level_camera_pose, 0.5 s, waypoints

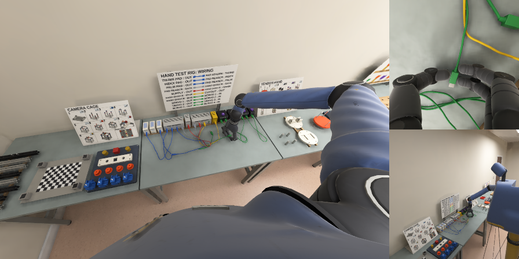R 274 875 605, 0 100 0, -48 0 88, 15, tips 0 -20 159, 15 18 160, -15 18 161. Base. Head -12 52. Camera 883, 0 79 61, 100 0 0
R568719401500600500452500588015t500500500i500500500m500500500 B500500500 E500500

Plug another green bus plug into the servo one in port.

R568719401500600500455500589009t500504500i500497500m500496500
